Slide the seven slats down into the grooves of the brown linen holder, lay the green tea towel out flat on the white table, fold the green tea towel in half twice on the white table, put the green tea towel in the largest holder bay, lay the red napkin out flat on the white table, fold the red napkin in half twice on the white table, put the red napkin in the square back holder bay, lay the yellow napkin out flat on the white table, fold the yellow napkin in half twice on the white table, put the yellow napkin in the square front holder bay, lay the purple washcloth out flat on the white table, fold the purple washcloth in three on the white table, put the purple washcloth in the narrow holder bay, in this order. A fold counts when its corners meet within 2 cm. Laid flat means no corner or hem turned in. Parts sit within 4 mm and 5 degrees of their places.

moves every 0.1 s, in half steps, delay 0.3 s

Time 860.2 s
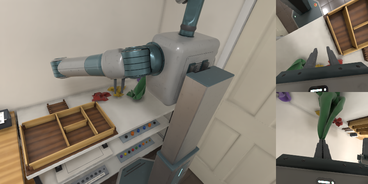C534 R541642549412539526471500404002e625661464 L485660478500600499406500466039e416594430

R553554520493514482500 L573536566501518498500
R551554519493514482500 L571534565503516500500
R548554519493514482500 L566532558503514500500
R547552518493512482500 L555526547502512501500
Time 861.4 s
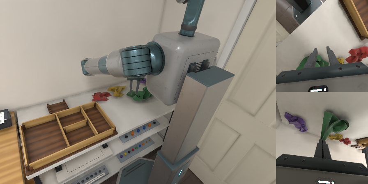C534 R563667559432563536453500412002e634659461 L512673504500600499401499487039e441603457

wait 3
R498496496 L498498496
R496496495
L498498496
hold
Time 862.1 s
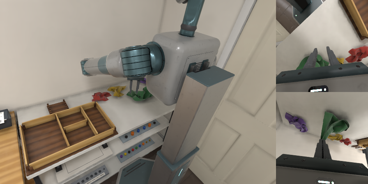C534 R563667560432564536453500412002e634659461 L512673504500600500401500487039e441603457

hold
hold
L498498496
R495498496 L496498495 B500500498
R491498496500498500500e488504506 L493498492500498500500 B500500496
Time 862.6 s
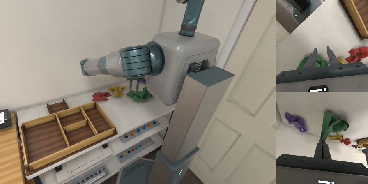C534 R563667559432564536453500412002e634659461 L511673503500600500401500487039e441603456

R485498496 L490498490 B501500494
R481498495500496500500 L487500487500496500500 B501499492
R474498495501496498500 L483500487500494500500 B501499490
R469498494501494498500 L479500484500494500500 B501499489
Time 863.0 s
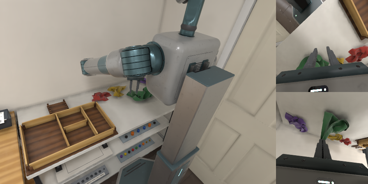C534 R563667559432564536453500412002e633659461 L512673503500600500401500487039e441603457

R465496493500492500500 L477498480500494500500 B502499487
R459496491500492500500 L474498478500492500500e475494481 B502499485
R456498492500492500500 L473498477500492500500 B502499483
R450498490500492500500 L469498474500490500500 B502498482
